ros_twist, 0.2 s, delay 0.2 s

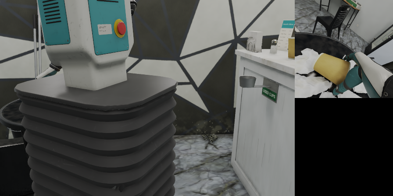R 625 -306 754, -10 10 -99, 71 70 0, 96, tips 15 -11 123, 23 103 125, 6 105 125, -10 40 66, -21 39 60. Base. Camera -518 528 1119, 51 -81 -29, -85 -53 -1

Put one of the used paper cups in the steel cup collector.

twist: {linear: {x: -0.001, y: 0.007, z: -0.006}, angular: {x: 0.00, y: 0.00, z: 0.00}}
gripper: {position: 0.067}
thumb: {thumb_x: 0.000, thumb_y: -0.013, thumb_z: 0.003}
index: {index_x: 0.001, index_y: 0.018, index_z: -0.003}
middle: {middle_x: 0.000, middle_y: 0.022, middle_z: 0.000}
ring: {ring_x: 0.000, ring_y: 0.000, ring_z: 0.000}
little: {little_x: 0.000, little_y: 0.000, little_z: 0.000}
cmd_vel: {linear: {x: 0.000, y: 0.000}, angular: {z: 0.00}}
